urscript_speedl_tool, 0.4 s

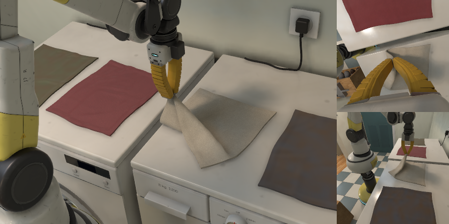R -58 734 1006, 0 100 0, 55 0 84, 0. Camera 830, -5 62 78, 100 8 0

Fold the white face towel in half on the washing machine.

speedl(in_tool([0.000, 0.000, 0.000, 0.00, 0.00, 0.00]), a=5)
rq_move(255)
